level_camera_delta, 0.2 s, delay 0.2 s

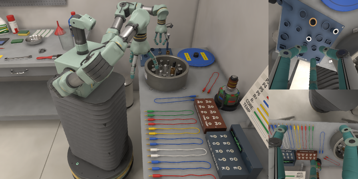R 15 544 853, 0 100 0, 45 0 89, 142, tips 0 -82 147, 71 41 147, -71 41 147. L 186 713 1468, 0 100 -1, 82 -1 -58, 36, tips 0 26 146, 23 -13 146, -23 -13 146. Base. Camera 1707, -2 63 78, 100 2 0

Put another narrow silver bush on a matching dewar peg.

R500500500500500500500 L503552523501500500499t500500500i499501500m501500500 B500500500
